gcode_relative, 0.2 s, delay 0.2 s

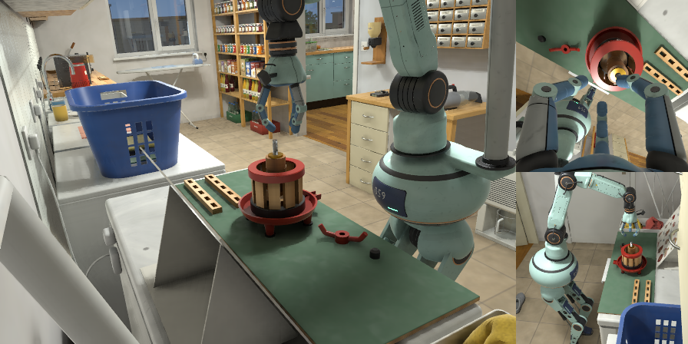R 433 92 263, -1 2 -100, 14 -99 -2, 48, tips 0 -32 147, 28 16 147, -28 16 147. Base. Camera 809 881 473, -33 -88 -34, -93 37 -6

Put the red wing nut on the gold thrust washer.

G91 G1 X-13.3 Y22.2 Z-27.4 A-0.2 B-0.1 C20.6 S48.5
